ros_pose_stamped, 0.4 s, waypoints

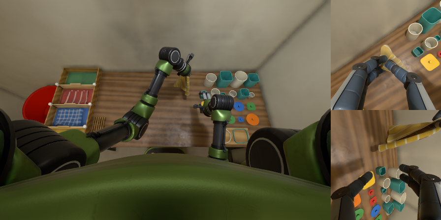R 436 -219 233, 72 9 -69, 70 -5 72, 57, tips 0 -37 146, 12 37 147, -12 37 147. L 598 -115 300, 52 -19 -83, -61 -77 -21, 0, tips 0 7 146, 12 -5 148, -12 -4 147. Base. Head 0 69. Camera 89 -1 963, 36 0 -93, 0 -100 0
right_pose: {position: {x: 0.4356, y: -0.2189, z: 0.2328}, orientation: {x: 0.655, y: 0.646, z: 0.314, w: 0.237}}
right_gripper: {position: 0.0571}
right_thumb: {thumb_x: 0.0000, thumb_y: -0.0374, thumb_z: 0.1458}
right_index: {index_x: 0.0115, index_y: 0.0365, index_z: 0.1470}
right_middle: {middle_x: -0.0115, middle_y: 0.0370, middle_z: 0.1469}
left_pose: {position: {x: 0.5981, y: -0.1154, z: 0.3002}, orientation: {x: -0.894, y: 0.342, z: -0.290, w: 0.006}}
left_gripper: {position: 0.0000}
left_thumb: {thumb_x: 0.0000, thumb_y: 0.0067, thumb_z: 0.1464}
left_index: {index_x: 0.0115, index_y: -0.0053, index_z: 0.1480}
left_middle: {middle_x: -0.0115, middle_y: -0.0043, middle_z: 0.1472}
base: {forward: 0.0000, left: 0.0000, turn_left: 0.000}
head: {pan: 0.000, tilt: 1.200}

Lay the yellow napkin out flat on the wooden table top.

right_pose: {position: {x: 0.4532, y: -0.2066, z: 0.2227}, orientation: {x: 0.710, y: 0.594, z: 0.354, w: 0.135}}
right_gripper: {position: 0.0325}
right_thumb: {thumb_x: 0.0000, thumb_y: -0.0242, thumb_z: 0.1453}
right_index: {index_x: 0.0115, index_y: 0.0239, index_z: 0.1465}
right_middle: {middle_x: -0.0115, middle_y: 0.0250, middle_z: 0.1469}
left_pose: {position: {x: 0.5983, y: -0.1154, z: 0.3001}, orientation: {x: -0.894, y: 0.342, z: -0.289, w: 0.006}}
left_gripper: {position: 0.0002}
left_thumb: {thumb_x: 0.0000, thumb_y: -0.0069, thumb_z: 0.1397}
left_index: {index_x: 0.0115, index_y: 0.0074, index_z: 0.1423}
left_middle: {middle_x: -0.0115, middle_y: 0.0060, middle_z: 0.1424}
base: {forward: 0.0001, left: 0.0001, turn_left: 0.000}
head: {pan: 0.000, tilt: 1.199}
